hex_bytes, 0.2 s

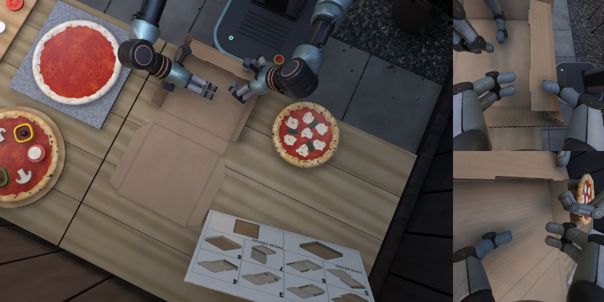R -61 1051 344, 68 72 -14, 59 -65 -48, 48, tips 0 -33 130, 12 33 132, -12 33 131. L 35 1032 372, -54 79 29, 48 0 88, 38, tips 0 29 130, 12 -26 131, -12 -26 131. Base. Camera 1086, 0 99 16, 100 0 0

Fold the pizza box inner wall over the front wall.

8008008008008008008988008008008008008008008008008178577E989A7DE879D8F8007D0801800836802800844802800800800
